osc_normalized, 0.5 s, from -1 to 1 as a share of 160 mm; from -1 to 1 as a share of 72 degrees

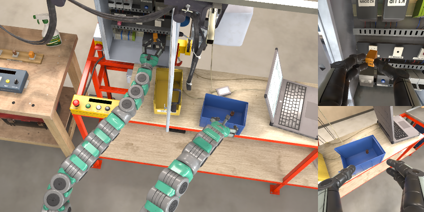R 778 -359 1185, 69 -20 -70, -27 -96 1, 72, tips 0 -45 145, 12 44 146, -12 44 147. L 1037 115 1298, 99 12 9, -13 99 3, 14, tips 0 14 145, 12 -20 147, -12 -14 146. Camera -39 -298 2731, 45 16 -88, 36 -93 2

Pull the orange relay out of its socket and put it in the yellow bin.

[0.002, 0.006, 0.000, 0.000, 0.000, 0.001, -0.15, 0.000, 0.000, 0.000, 0.000, 0.000, 0.000, 0.000, 0.000, 0.000, -0.101, -0.053, -0.201, 0.143, 0.204, -0.054, 1.00, 0.000, 0.007, 0.001, 0.000, -0.006, 0.002, 0.000, 0.000, 0.000]
